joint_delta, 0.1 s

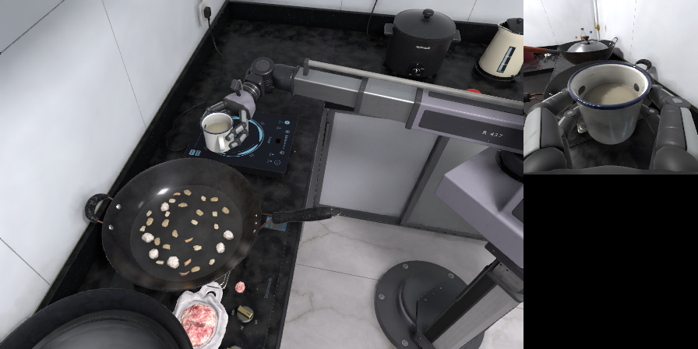R joints -37 126 168 76 -78 3, 570 680 241, -41 88 -24, 91 42 0, 70, tips 18 -44 146, 18 42 147, -18 44 146, -18 -45 146. Torso joints 778. Camera -148 974 974, 55 -33 -77, -53 -85 -2

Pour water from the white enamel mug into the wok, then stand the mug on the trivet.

R472504503500503501485t500533493i500449480m500447481r500555480
